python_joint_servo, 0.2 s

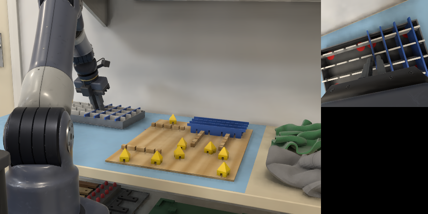R joints -22 48 65 -15 46 34, 664 197 844, 42 -4 -91, -7 -100 1, 14. Torso joints 382. Base. Camera -534 -448 1171, 92 31 -23, 33 -94 2
arm.servo_j([-0.382, 0.837, 1.127, -0.270, 0.804, 0.600])
arm.gripper.move(0.014)
torso.move(0.382)
base.move(0.000, 0.000, 0.000)

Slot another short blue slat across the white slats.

arm.servo_j([-0.378, 0.813, 1.110, -0.258, 0.845, 0.589])
arm.gripper.move(0.019)
